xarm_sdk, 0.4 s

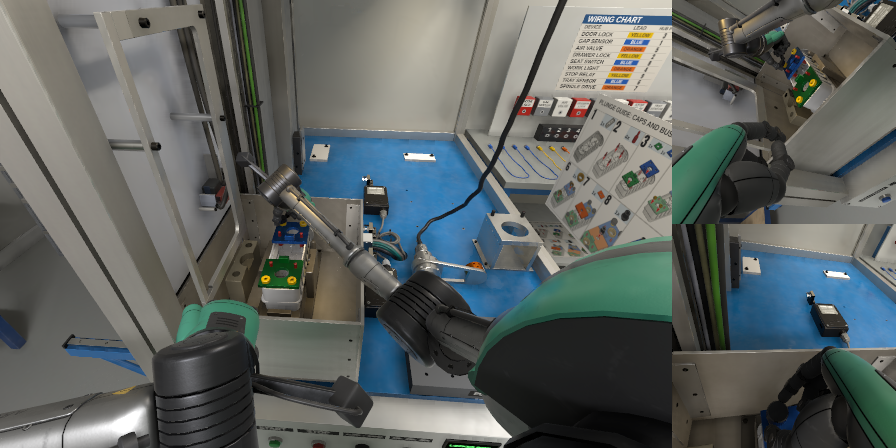R 673 -319 981, 38 17 -91, 39 -92 0, 14, tips 15 26 125, 15 67 125, 7 44 73, -10 40 66, -22 39 59. L 319 -63 1073, 26 25 -93, -83 55 -9, 0, tips 33 -78 95, 29 -110 121, 5 -40 64, -10 -37 59, -22 -38 54. Base. Head -36 36. Camera 83 -51 1437, 65 -47 -60, -58 -81 2
right.set_servo_cartesian([672.8, -319.0, 980.6, -179.7, -24.8, 22.8])
right.set_gripper_position(126)
right.move_thumb(15.1, 26.5, 124.5)
right.move_index(15.0, 67.5, 125.3)
right.move_middle(6.6, 43.9, 73.3)
right.move_ring(-10.3, 40.3, 65.8)
right.move_little(-21.8, 39.3, 59.1)
left.set_servo_cartesian([319.2, -62.7, 1072.5, -174.6, 20.4, -121.5])
left.set_gripper_position(0)
left.move_thumb(32.6, -77.6, 94.6)
left.move_index(28.7, -109.6, 121.3)
left.move_middle(5.4, -40.3, 64.3)
left.move_ring(-9.7, -37.4, 58.9)
left.move_little(-22.2, -37.8, 54.0)
base.move(0.0, 0.0, 0.0)
head.move(-35.6, 35.5)

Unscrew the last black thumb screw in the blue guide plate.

right.set_servo_cartesian([673.9, -318.7, 979.7, -179.5, -24.1, 25.1])
right.set_gripper_position(0)
right.move_thumb(15.2, 33.8, 124.5)
right.move_index(15.0, 62.5, 125.3)
right.move_middle(6.6, 44.0, 74.5)
right.move_ring(-10.4, 40.7, 65.7)
right.move_little(-21.5, 39.3, 59.1)
left.set_servo_cartesian([319.0, -62.5, 1072.6, -174.6, 20.4, -121.6])
left.move_thumb(32.8, -77.9, 95.0)
left.move_index(29.3, -109.0, 121.3)
left.move_middle(5.4, -40.3, 64.2)
left.move_ring(-9.5, -37.6, 59.6)
left.move_little(-22.1, -37.8, 54.0)
base.move(0.0, 0.1, 0.0)
